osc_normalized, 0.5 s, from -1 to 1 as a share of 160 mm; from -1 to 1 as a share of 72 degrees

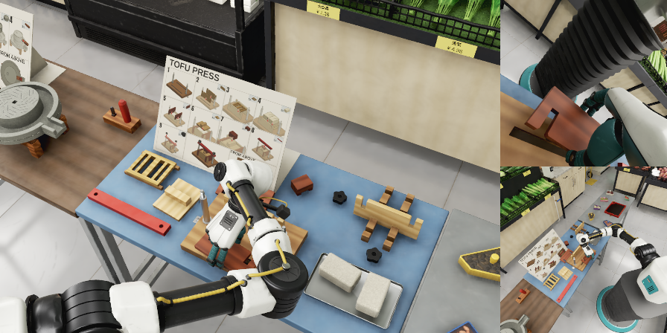R 292 -453 82, 10 8 -99, -59 81 1, 64, tips 15 8 124, 24 87 126, 6 87 125, -10 43 56, -22 41 51. Base. Camera -405 -348 1228, 63 -16 -76, -29 -95 -4

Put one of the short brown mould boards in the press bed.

[-0.035, -0.006, -0.111, -0.004, 0.002, 0.077, -0.02, 0.000, 0.000, 0.000, 0.000, 0.000, 0.000, 0.000, 0.000, 0.000, 0.000, 0.000, 0.000, 0.000, 0.000, 0.000, 0.000, 0.000, 0.000]
